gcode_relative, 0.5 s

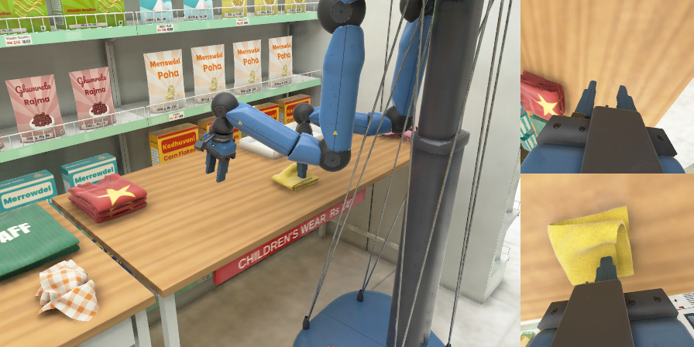R 343 2 832, 0 0 -100, -16 -99 0, 0. L 389 371 943, 26 -1 -97, -96 5 -26, 40. Base. Camera -518 1152 1454, 62 -67 -40, -74 -68 -1

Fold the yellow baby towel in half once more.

T1 G91 G1 X-2.8 Y-1.8 Z6.4 A-0.4 B0.2 C0.5 S15.0
